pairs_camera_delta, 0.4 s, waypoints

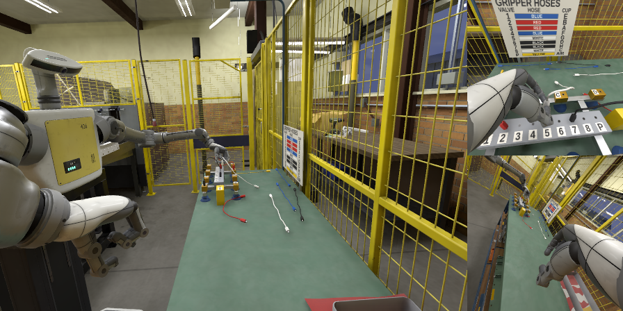R -184 165 396, 17 87 47, 42 -50 76, 12, tips 16 31 122, 18 71 124, 7 47 80, -11 43 72. L -70 49 1468, 12 93 -35, -97 4 -23, 1, tips 18 -38 122, 19 -62 124, 7 -49 68, -11 -47 60. Base. Camera 1369, -4 -97 -22

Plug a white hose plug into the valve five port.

R: position x=+1 y=+0 z=+0 grip=-1 thumb thumb_x=+0 thumb_y=+0 thumb_z=+0 index index_x=+0 index_y=+0 index_z=+0 middle middle_x=+0 middle_y=+0 middle_z=+0 ring ring_x=+0 ring_y=+1 ring_z=-1 | L: position x=-12 y=+30 z=+7 rotation rx=-0.8 ry=+0.0 rz=+0.6 grip=-1 thumb thumb_x=+0 thumb_y=-8 thumb_z=-3 index index_x=+1 index_y=+7 index_z=-3 middle middle_x=+0 middle_y=+1 middle_z=+1 ring ring_x=+0 ring_y=+0 ring_z=+0 | base forward=+0 left=+0 turn_left=+0.0
